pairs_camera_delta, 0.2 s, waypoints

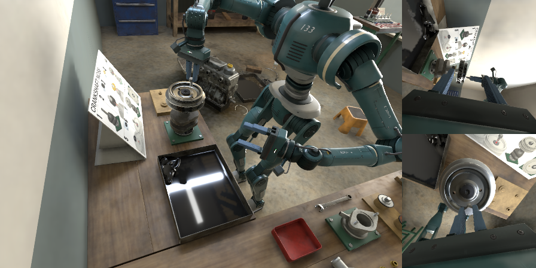R -36 -220 827, -10 71 70, -83 -45 33, 18. L 142 1 701, -91 -35 21, 12 -73 -68, 66. Base. Camera 699, 11 -71 -70

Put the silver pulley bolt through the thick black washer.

R: position x=-6 y=+8 z=-5 grip=-17 | L: position x=+0 y=+0 z=+0
